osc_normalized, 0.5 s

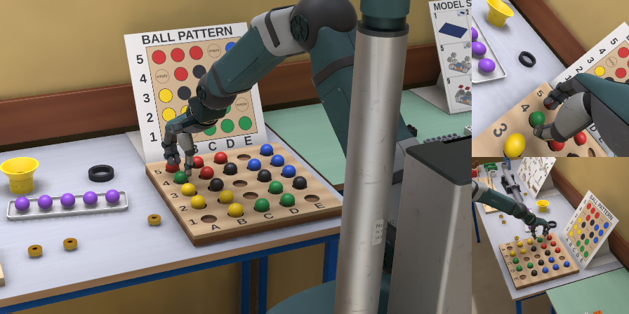R 680 101 826, 3 0 -100, 99 14 3, 41, tips 15 19 125, 24 75 125, 7 74 125. Base. Camera -686 645 1570, 80 -40 -44, -44 -90 1

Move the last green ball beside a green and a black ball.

[-0.001, 0.002, -0.152, 0.002, 0.004, 0.002, 0.77, 0.000, 0.068, 0.000, 0.000, -0.052, 0.000, 0.000, -0.057, 0.000, 0.000, 0.000, 0.000]
